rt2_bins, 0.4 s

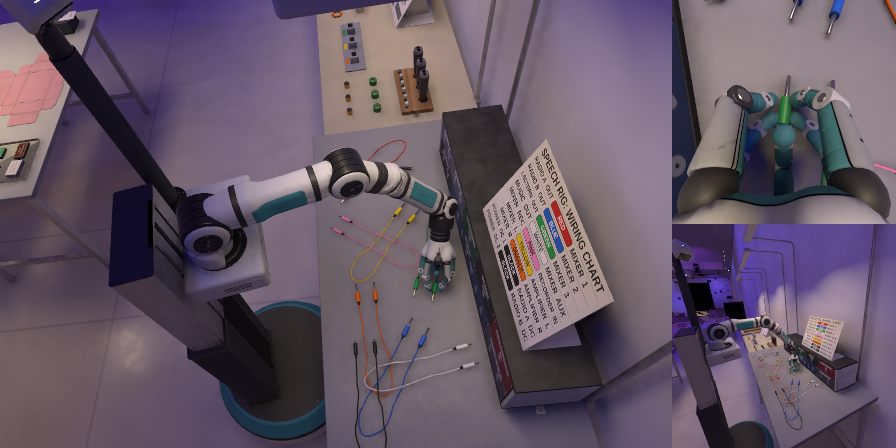R 622 -98 864, -26 -62 -74, -30 78 -54, 23, tips 0 -25 147, 24 -8 147, 8 11 144, 12 -17 93, -13 -5 145. Base. Camera 348 -665 2225, 1 54 -84, 97 -22 -13

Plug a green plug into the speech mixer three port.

0 129 128 135 128 128 128 223 128 128 128 128 128 128 127 127 127 128 128 128 128 128 128 128 128 128
